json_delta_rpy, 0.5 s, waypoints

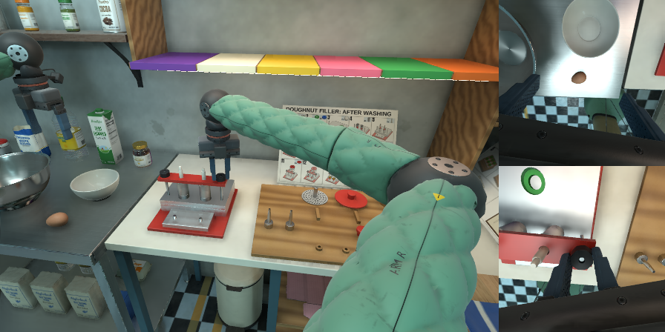R 806 4 146, 0 0 -100, 50 -87 0, 28. L 674 458 271, 0 0 -100, 0 -100 0, 110. Base. Camera 202 -290 551, 83 28 -49, 32 -95 1

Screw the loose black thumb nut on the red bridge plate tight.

{"right": {"position": {"x": 0.2, "y": 1.4, "z": -0.6}, "rotation": {"roll": -0.1, "pitch": 0.0, "yaw": -65.1}, "grip": 0.18}, "left": {"position": {"x": -0.1, "y": 0.0, "z": -0.6}}}
